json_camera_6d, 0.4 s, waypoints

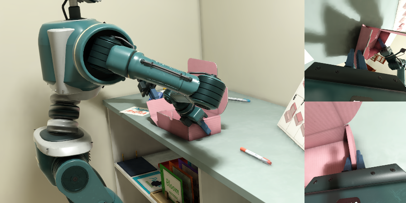R 199 106 1576, 59 64 48, 49 18 -85, 9. L 23 5 1837, 41 80 -43, 29 -56 -77, 9. Base. Camera 1338, -8 -96 -25
{"right": {"position": [0.199, 0.106, 1.576], "rotation": [0.636, -0.742, 0.211, 0.494, 0.183, -0.850], "gripper": 0.009}, "left": {"position": [0.023, 0.005, 1.837], "rotation": [0.865, -0.193, 0.464, 0.289, -0.565, -0.773], "gripper": 0.009}, "base": [0.000, 0.000, 0.000]}

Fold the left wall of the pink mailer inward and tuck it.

{"right": {"position": [0.199, 0.109, 1.577], "rotation": [0.632, -0.746, 0.209, 0.494, 0.179, -0.851], "gripper": 0.000}, "left": {"position": [0.031, -0.005, 1.819], "rotation": [0.865, -0.191, 0.464, 0.294, -0.557, -0.777], "gripper": 0.026}, "base": [0.000, 0.000, 0.000]}
